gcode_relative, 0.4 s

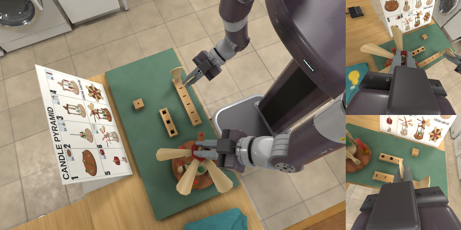R 431 -107 163, 81 8 -57, 30 -91 29, 7. L 510 155 298, 61 -46 -65, -59 -81 1, 16. Camera 610 260 932, -10 -33 -94, -92 39 -4

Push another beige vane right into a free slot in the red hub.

T1 G91 G1 X-8.8 Y70.6 Z38.8 A-22.5 B-1.3 C26.8 S0.0
T2 G91 G1 X0.0 Y-0.9 Z0.0 A-0.2 B-0.1 C-15.3 S0.2
